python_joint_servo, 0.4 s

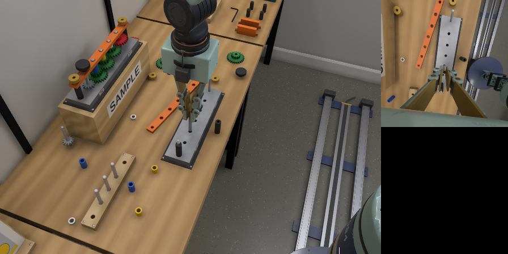R joints 17 36 125 1 20 72, 616 -179 109, 0 1 -100, -100 0 0, 9. Torso joints 155. Camera 380 448 878, 22 -58 -78, -94 -35 0
arm.servo_j([0.299, 0.620, 2.180, 0.016, 0.347, 1.252])
arm.gripper.move(0.009)
torso.move(0.155)

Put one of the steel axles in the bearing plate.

arm.servo_j([0.296, 0.624, 2.182, -0.002, 0.338, 1.271])
arm.gripper.move(0.000)
